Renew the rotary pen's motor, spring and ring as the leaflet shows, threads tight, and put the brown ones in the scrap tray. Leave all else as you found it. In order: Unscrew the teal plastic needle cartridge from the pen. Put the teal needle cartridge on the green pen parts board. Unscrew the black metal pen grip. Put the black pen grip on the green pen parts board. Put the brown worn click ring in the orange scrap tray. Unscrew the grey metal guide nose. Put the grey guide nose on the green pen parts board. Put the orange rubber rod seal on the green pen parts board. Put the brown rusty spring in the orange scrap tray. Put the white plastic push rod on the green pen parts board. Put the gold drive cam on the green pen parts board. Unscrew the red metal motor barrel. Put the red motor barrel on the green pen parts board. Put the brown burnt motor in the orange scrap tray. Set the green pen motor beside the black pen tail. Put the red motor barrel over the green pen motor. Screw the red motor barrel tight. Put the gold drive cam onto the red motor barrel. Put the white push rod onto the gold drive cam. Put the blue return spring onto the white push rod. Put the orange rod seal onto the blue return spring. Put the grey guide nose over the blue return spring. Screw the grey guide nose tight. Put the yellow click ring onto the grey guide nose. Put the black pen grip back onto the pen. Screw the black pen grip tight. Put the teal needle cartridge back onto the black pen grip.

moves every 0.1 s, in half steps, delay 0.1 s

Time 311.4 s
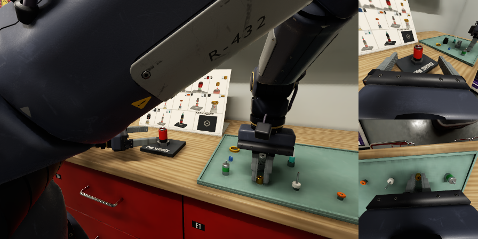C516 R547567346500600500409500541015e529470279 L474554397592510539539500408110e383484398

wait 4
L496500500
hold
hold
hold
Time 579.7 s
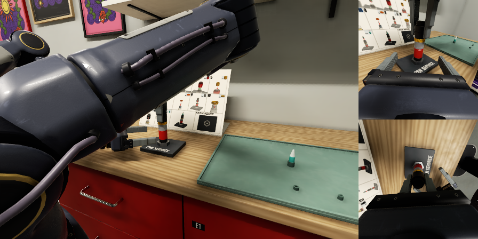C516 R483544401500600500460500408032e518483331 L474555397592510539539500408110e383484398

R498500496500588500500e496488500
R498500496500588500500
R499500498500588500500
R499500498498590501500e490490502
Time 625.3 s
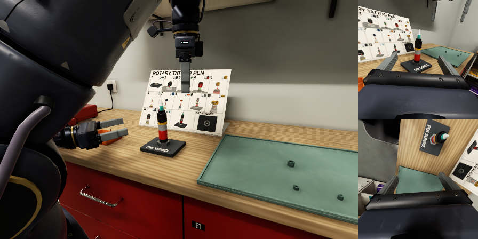C516 R504515379500600500507500600109e509450300 L455543389592492539539500408110e371485400

done
